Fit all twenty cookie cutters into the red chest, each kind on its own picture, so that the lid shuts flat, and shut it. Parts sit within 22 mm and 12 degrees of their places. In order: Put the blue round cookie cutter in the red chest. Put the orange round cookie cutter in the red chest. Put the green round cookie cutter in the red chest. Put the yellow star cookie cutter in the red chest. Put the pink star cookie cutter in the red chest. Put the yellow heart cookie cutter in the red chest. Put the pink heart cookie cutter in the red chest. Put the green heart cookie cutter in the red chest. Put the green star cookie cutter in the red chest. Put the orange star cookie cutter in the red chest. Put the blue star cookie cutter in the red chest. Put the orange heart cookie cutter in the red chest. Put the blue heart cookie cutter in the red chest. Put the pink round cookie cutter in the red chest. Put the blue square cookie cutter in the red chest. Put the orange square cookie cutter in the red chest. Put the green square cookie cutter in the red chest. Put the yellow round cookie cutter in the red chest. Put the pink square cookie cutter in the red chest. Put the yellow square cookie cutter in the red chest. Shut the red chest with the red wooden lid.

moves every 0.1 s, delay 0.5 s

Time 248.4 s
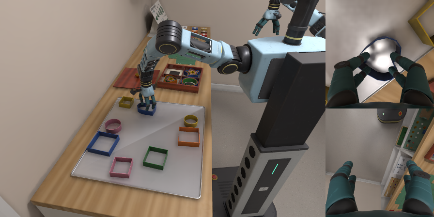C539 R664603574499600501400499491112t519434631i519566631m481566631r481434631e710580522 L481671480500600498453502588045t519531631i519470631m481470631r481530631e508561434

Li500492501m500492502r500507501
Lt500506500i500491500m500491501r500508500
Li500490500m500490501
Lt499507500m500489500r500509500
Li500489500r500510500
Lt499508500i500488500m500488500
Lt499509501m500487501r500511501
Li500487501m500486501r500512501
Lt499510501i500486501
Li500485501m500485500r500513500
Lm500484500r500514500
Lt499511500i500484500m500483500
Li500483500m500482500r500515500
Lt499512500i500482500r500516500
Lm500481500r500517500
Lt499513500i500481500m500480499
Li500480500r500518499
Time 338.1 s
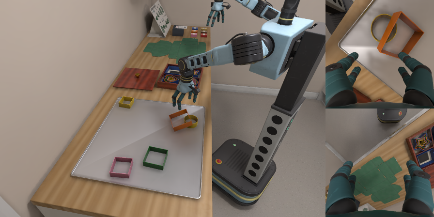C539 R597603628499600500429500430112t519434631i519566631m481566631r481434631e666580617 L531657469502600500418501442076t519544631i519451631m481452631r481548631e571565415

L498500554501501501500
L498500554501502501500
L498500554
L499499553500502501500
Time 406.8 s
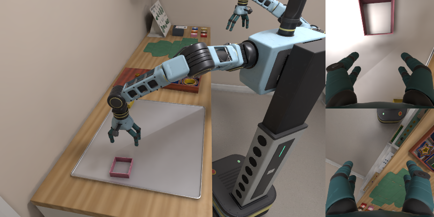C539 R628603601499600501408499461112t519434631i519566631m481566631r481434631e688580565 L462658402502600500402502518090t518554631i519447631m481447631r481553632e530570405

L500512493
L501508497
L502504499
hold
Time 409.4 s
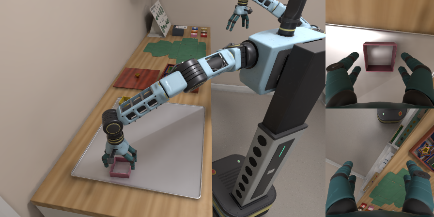C539 R628603601499600501408499461112t519434631i519566631m481566631r481434631e688580565 L459668381501600500401501512090t518554631i519447631m481447631r481553632e526583406

hold
hold
Lt500495500i500505500m500505500r500495500
Lt500491500r500491500
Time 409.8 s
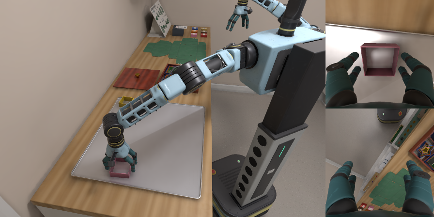C539 R628603601499600501408499461112t519434631i519566631m481566631r481434631e688580565 L459671381502600500401502512090t518554631i519447631m481447631r481553632e525586407

Lt500496500i500505500m500505500r500496500
Lt500496500i500505500m500505500r500496500
Lt500499500i500502500m500502500r500499500
Lt500495500i500507501m500507501r500493500
Lt500499500i500503500m500503500r500499500
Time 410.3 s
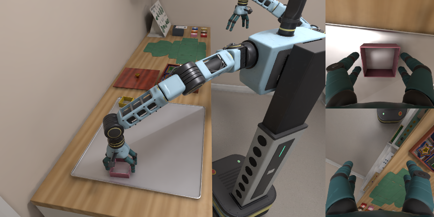C539 R628603601499600501408499461112t519434631i519566631m481566631r481434631e688580565 L459672381501600500401501512086t518551631i519449631m481449631r481551632e525586407

Lt500495500i500509500m500509500r500492500
Lt500491500i500516500m500516500r500486500
Lt500489499i500518499m500517499r500482499
Li500516499m500515499r500484499
Lt500492500i500513500m500513500r500487500
Lt500494500i500510500m500510500r500490500
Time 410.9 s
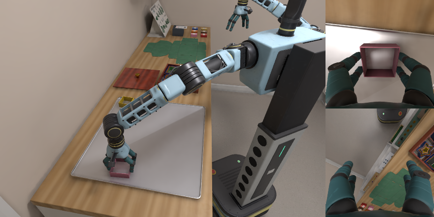C539 R628603601499600501408499461112t519434631i519566631m481566631r481434631e688580565 L459672381501600500401502512075t518546631i519455631m481455631r481546631e525586407

Lt500496500i500507500m500506500r500494500
Lt500498500i500505500m500505500r500496500
Li500504500m500504500r500496500
Lm500503500r500496500
L502498500i500504500
L502495500m500504500
L502492499i500505500
L501489499
L502488499
L502489500
L502491500
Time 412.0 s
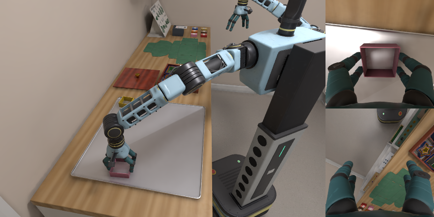C539 R628603601499600501408499461112t519434631i519566631m481566631r481434631e688580565 L459672381501600500401502512074t518546631i519455631m481455631r481546631e525586407

hold
hold
hold
hold
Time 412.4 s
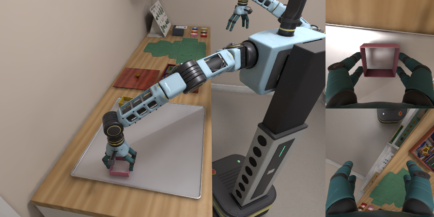C539 R628603601499600501408500461112t519434631i519566631m481566631r481434631e688580565 L459669381501600499401501512074t518546631i519455631m481455631r481546631e525584406

L502498499
L502495499
L502488499
L502481500
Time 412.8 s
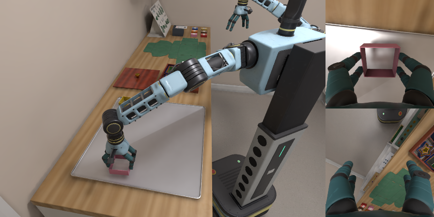C539 R628603601499600501408500461112t519434631i519566631m481566631r481434631e688580565 L459667381501600500401502512074t518546631i519455631m481455631r481546631e526583406

L502477503
L503476508
L506482514
L509488522500501500500
L512493531
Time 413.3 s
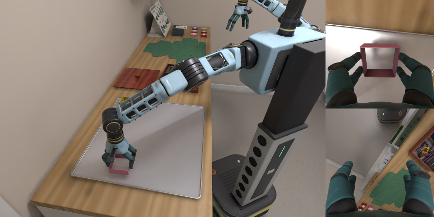C539 R628603601499600501408500461112t519434631i519566631m481566631r481434631e688580565 L460665381501600499401502512074t518546631i519455631m481455631r481546631e526582406

L514496540e511479498
L516498546501501500500
L518499549
L519499551501502500500
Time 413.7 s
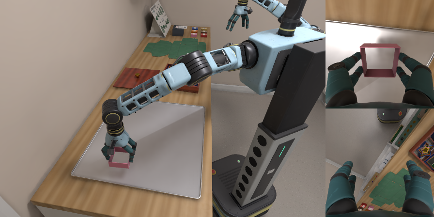C539 R628603601499600501408500461112t519434631i519566631m481566631r481434631e688580565 L461658384501600499401501512074t518546631i519455631m481455631r481546631e529576404

L519499552
L519499552501502499500
L519499551
L519499550e499490507
